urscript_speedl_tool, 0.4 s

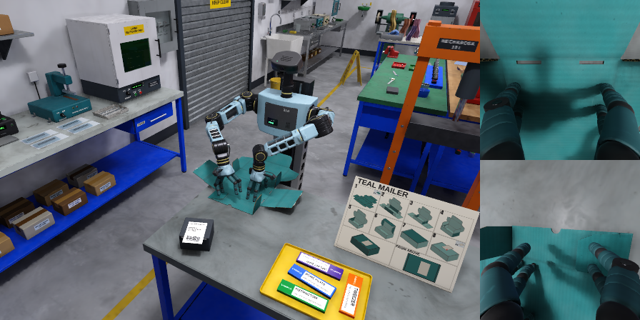R -33 902 1216, 21 90 -37, -84 36 40, 84, tips 19 -51 131, 19 50 132, -19 52 131, -19 -51 131. L 107 934 1264, 0 100 0, -51 0 -86, 112, tips 19 66 131, 19 -66 131, -19 -66 131, -19 66 132. Base. Camera 950, 1 51 86, 100 -2 0

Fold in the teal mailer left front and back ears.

speedl(in_tool([0.020, 0.058, -0.098, -0.31, -0.02, -0.01]), a=5) # right
rq_move(61) # right
set_thumb([0.000, 0.000, 0.000]) # right
set_index([0.000, 0.000, 0.000]) # right
set_middle([0.000, -0.003, 0.001]) # right
set_ring([0.000, 0.000, 0.000]) # right
speedl(in_tool([0.000, 0.000, 0.000, 0.00, 0.00, 0.00]), a=5) # left
rq_move(25) # left
set_thumb([0.000, 0.000, 0.000]) # left
set_index([0.000, 0.000, 0.000]) # left
set_middle([0.000, 0.000, 0.000]) # left
set_ring([0.000, -0.003, -0.001]) # left
set_base([0.000, 0.000, 0.000])
